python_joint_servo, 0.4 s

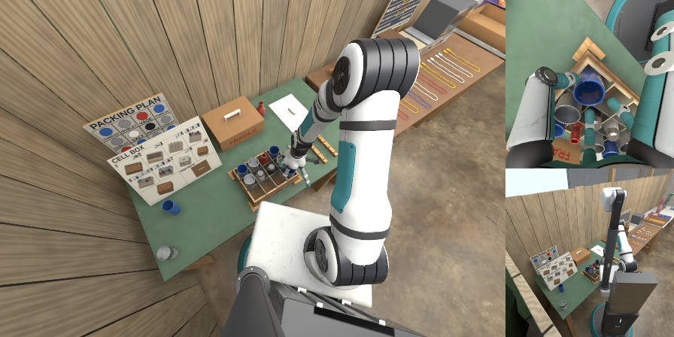R joints -17 42 125 0 14 -107, 440 117 109, 0 0 -100, -56 83 0, 63, tips 0 -39 146, 112 -36 129, 23 32 146, -23 32 146, -113 -36 129. Torso joints 861. Base. Camera 3 203 965, 41 10 -90, 24 -97 0
arm.servo_j([-0.294, 0.728, 2.178, 0.007, 0.238, -1.872])
arm.gripper.move(0.063)
arm.move_thumb(0.000, -0.039, 0.146)
arm.move_index(0.112, -0.036, 0.129)
arm.move_middle(0.023, 0.032, 0.146)
arm.move_ring(-0.023, 0.032, 0.146)
arm.move_little(-0.113, -0.036, 0.129)
torso.move(0.861)
base.move(0.000, 0.000, 0.000)

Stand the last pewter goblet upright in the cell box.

arm.servo_j([-0.435, 0.610, 2.239, 0.001, 0.293, -1.677])
arm.gripper.move(0.069)
arm.move_thumb(0.000, -0.043, 0.146)
arm.move_index(0.112, -0.037, 0.129)
arm.move_middle(0.025, 0.035, 0.146)
arm.move_ring(-0.025, 0.034, 0.146)
arm.move_little(-0.112, -0.036, 0.130)
